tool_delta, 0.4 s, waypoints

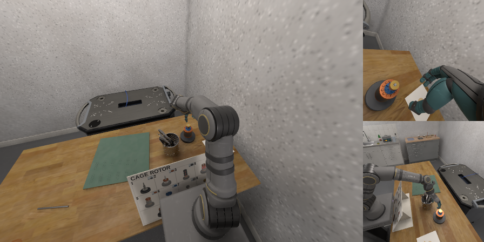R 57 553 572, 1 100 0, 75 0 67, 47, tips 14 9 104, 20 69 105, 5 69 105. Base. Camera 816, 0 71 71, 100 0 0

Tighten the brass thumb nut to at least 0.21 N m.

done
